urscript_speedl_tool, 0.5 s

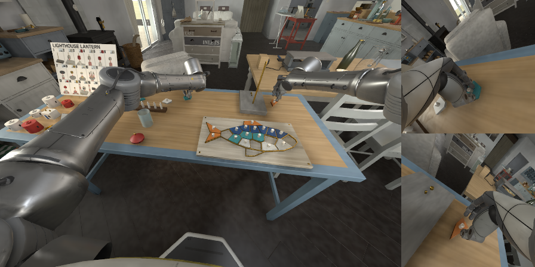R 442 408 700, 1 100 7, 17 -7 98, 34, tips 14 26 134, 26 76 135, 6 76 135, -11 44 71. L -82 430 763, -3 100 6, 50 7 -86, 11, tips 15 -30 134, 25 -57 135, 6 -59 135, -11 -43 67. Base. Head 7 45. Camera 441, 0 72 70, 100 0 0

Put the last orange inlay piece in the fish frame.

speedl(in_tool([0.000, 0.000, 0.000, 0.00, 0.00, 0.00]), a=5) # right
rq_move(170) # right
set_thumb([0.000, 0.000, 0.000]) # right
set_index([0.000, 0.000, 0.000]) # right
set_middle([0.000, 0.000, 0.000]) # right
set_ring([0.000, 0.000, 0.000]) # right
speedl(in_tool([0.000, 0.006, -0.035, 0.01, -0.01, 0.07]), a=5) # left
rq_move(255) # left
set_thumb([0.002, 0.000, 0.001]) # left
set_index([0.000, 0.000, 0.000]) # left
set_middle([0.000, 0.000, 0.000]) # left
set_ring([0.000, -0.002, -0.007]) # left
set_base([0.000, 0.000, 0.000])
set_head([0.00, 0.00])
